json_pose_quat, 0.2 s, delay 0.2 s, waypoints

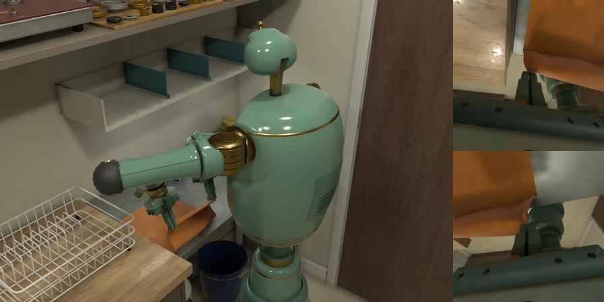R 264 42 974, -34 7 -94, 0 -100 -7, 3. L 262 256 974, -34 -7 -94, 0 -100 7, 2. Base. Camera -634 1103 1919, 54 -69 -48, -79 -61 -1
{"right": {"position": [0.264, 0.042, 0.974], "rotation": [0.037, -0.985, -0.005, 0.171], "gripper": 0.003}, "left": {"position": [0.262, 0.256, 0.974], "rotation": [0.036, 0.985, -0.006, -0.170], "gripper": 0.002}, "base": [0.000, 0.000, 0.000]}

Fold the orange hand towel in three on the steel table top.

{"right": {"position": [0.295, 0.041, 0.966], "rotation": [0.037, -0.970, -0.009, 0.241], "gripper": 0.000}, "left": {"position": [0.294, 0.257, 0.966], "rotation": [0.034, 0.977, -0.009, -0.209], "gripper": 0.000}}
